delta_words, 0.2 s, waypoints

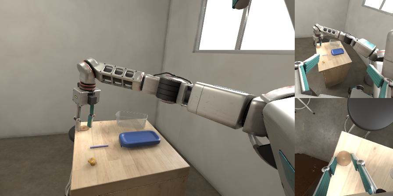R -261 334 690, -11 99 9, 60 0 80, 49. L 7 -65 190, 10 50 86, 99 2 -13, 144. Camera 355, 2 25 97, 100 -10 0

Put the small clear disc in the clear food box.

R right 21 up 38 away 10 cw 8 close 7 L right 0
